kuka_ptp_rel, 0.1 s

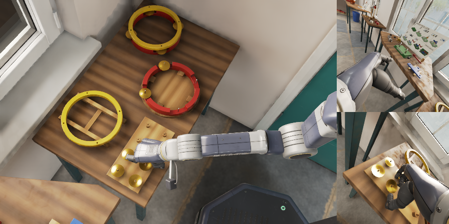R joints 9 8 -29 78 -9 -49 21, 505 -102 20, 2 0 -100, 100 6 2, 31, tips 16 15 107, 16 79 108, 6 44 74, -10 40 66, -21 39 60. L joints 8 -38 -3 142 -14 -37 81, 385 234 313, 78 -38 -50, -46 -89 -5, 96, tips 15 12 123, 21 -106 124, 4 -106 125, -13 -107 122, -28 -104 102. Torso joints 510. Base. Camera 425 204 1122, 5 -42 -91, -96 -26 7

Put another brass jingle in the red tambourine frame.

R: GRIP(31.5)
